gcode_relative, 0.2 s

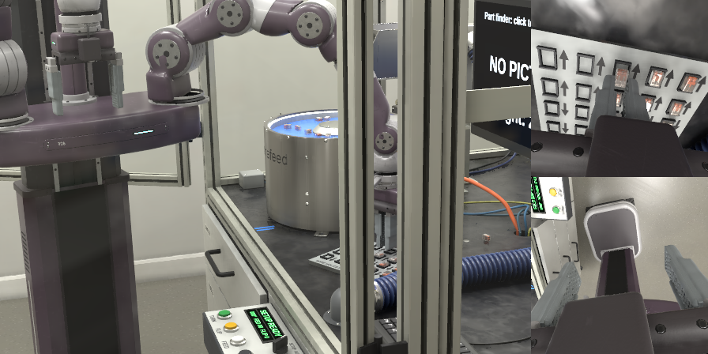R 337 -93 402, 0 0 -100, 0 -100 0, 94. L 368 510 40, 0 0 -100, 97 25 0, 12. Base. Camera 1789 -535 673, -85 46 -27, 48 88 -4

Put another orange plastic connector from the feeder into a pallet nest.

T2 G91 G1 X-0.3 Y0.0 Z-1.6 A0.0 B0.0 C0.0 S8.9
